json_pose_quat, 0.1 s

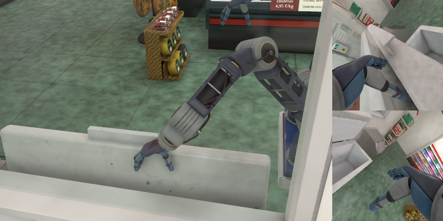R 511 -142 1523, 0 0 -100, 100 0 0, 81, tips 13 -10 103, 18 89 104, 3 90 105, -11 90 102. L 684 461 1286, 0 0 -100, -100 0 0, 81, tips 13 10 103, 18 -89 104, 3 -89 105, -11 -90 102. Camera 402 1234 2025, 24 -80 -55, -97 -25 -6
{"right": {"position": [0.511, -0.142, 1.523], "rotation": [0.001, -0.707, -0.707, 0.001], "gripper": 0.081, "thumb": [0.013, -0.010, 0.103], "index": [0.018, 0.089, 0.104], "middle": [0.003, 0.090, 0.105], "ring": [-0.011, 0.090, 0.102]}, "left": {"position": [0.684, 0.461, 1.286], "rotation": [0.001, 0.707, -0.707, -0.001], "gripper": 0.081, "thumb": [0.013, 0.010, 0.103], "index": [0.018, -0.089, 0.104], "middle": [0.003, -0.089, 0.105], "ring": [-0.011, -0.090, 0.102]}}

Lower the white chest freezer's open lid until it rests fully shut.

{"left": {"position": [0.683, 0.461, 1.287], "rotation": [0.000, 0.707, -0.707, 0.000]}}
